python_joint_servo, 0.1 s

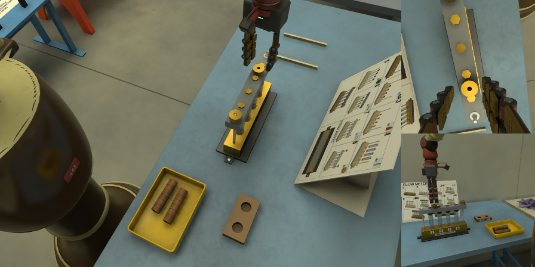R joints -35 33 35 65 0 47 -36, 591 396 1057, 1 0 -100, -95 31 -1, 46. Torso joints 422. Camera 648 -201 1668, -20 48 -86, 96 28 -7
arm.servo_j([-0.617, 0.571, 0.612, 1.127, -0.006, 0.821, -0.636])
arm.gripper.move(0.046)
torso.move(0.422)

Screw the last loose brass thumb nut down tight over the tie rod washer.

arm.servo_j([-0.619, 0.585, 0.603, 1.113, 0.006, 0.830, -0.787])
